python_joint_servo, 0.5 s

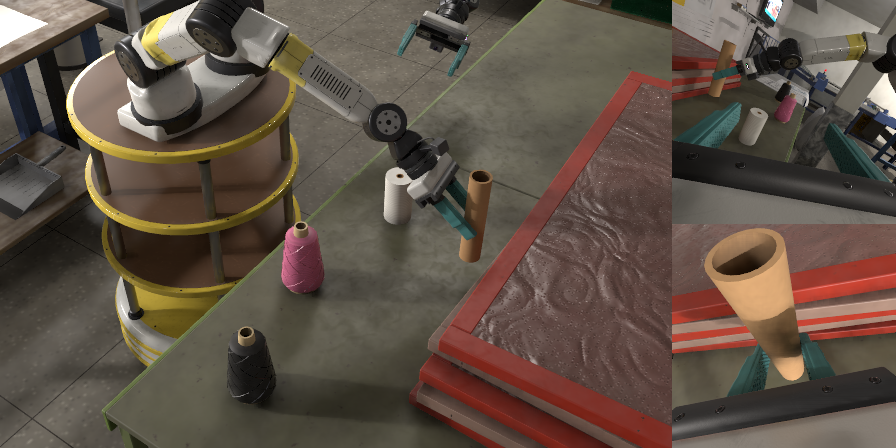R joints 13 49 22 79 107 -14 50, 895 -141 129, 74 9 -67, 12 -99 0, 40. L joints 40 39 13 99 63 87 54, 600 186 235, 21 -97 -7, -95 -22 23, 110. Camera 1331 -1234 1158, -42 61 -67, 82 57 0
right.servo_j([0.229, 0.861, 0.388, 1.378, 1.869, -0.246, 0.870])
right.gripper.move(0.040)
left.servo_j([0.705, 0.677, 0.221, 1.726, 1.096, 1.518, 0.942])
left.gripper.move(0.110)

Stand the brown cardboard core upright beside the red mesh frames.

right.servo_j([0.231, 0.966, 0.409, 1.266, 1.876, -0.260, 0.817])
right.gripper.move(0.037)
